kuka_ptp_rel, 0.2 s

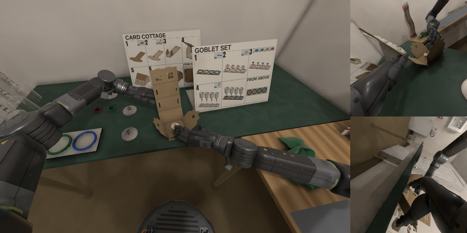R joints 63 55 -84 126 -1 -16 -16, 470 -39 24, 89 32 -31, -34 94 0, 96, tips 15 -12 123, 21 104 125, 4 106 125, -12 107 121, -28 105 102. L joints 83 38 -75 57 136 -75 -75, 586 163 29, -13 -39 -91, -11 92 -38, 29, tips 56 -104 74, 27 -143 97, 4 -153 102, -18 -144 98, -40 -121 88. Torso joints 177. Base. Head 3 40. Camera 164 5 473, 64 4 -77, 5 -100 -1

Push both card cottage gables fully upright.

R: PTP_REL {A1 -1.81, A2 0.89, A3 0.95, A4 2.17, A5 -1.42, A6 -1.10, A7 -0.08}
L: PTP_REL {A1 0.00, A2 -0.02, A3 0.00, A4 -0.05, A5 0.00, A6 -0.02, A7 -0.02}
L: GRIP(28.9)
